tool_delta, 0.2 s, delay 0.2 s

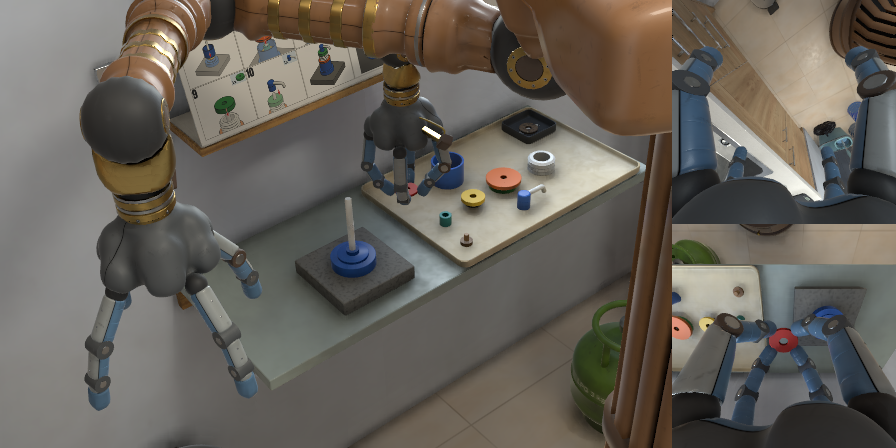R 48 938 1342, 1 100 0, -99 1 17, 36, tips 0 -28 178, 27 -1 178, 0 28 178, -28 0 178. L -234 707 747, 0 100 0, 68 0 73, 195, tips 0 110 179, 110 0 179, 0 -110 179, -110 0 179. Camera 1107, -5 60 80, 100 8 0

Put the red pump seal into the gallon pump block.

R537570448500500500485t500506498i491500496m500491495r509500496 L500500500500500500500
